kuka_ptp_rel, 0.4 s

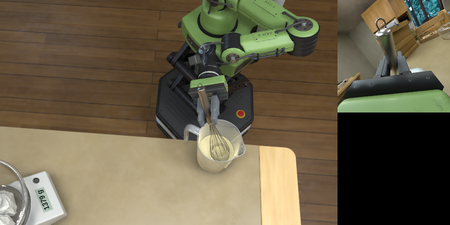R joints -92 76 -91 138 -24 -91 -103, 402 324 195, 71 68 19, 69 -62 -36, 23. Torso joints 178. Camera 708 534 1002, -27 -32 -91, -76 65 0

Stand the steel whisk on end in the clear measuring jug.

PTP_REL {A1 -1.13, A2 0.53, A3 -1.24, A4 -0.33, A5 9.17, A6 1.52, A7 10.16}
GRIP(0.0)
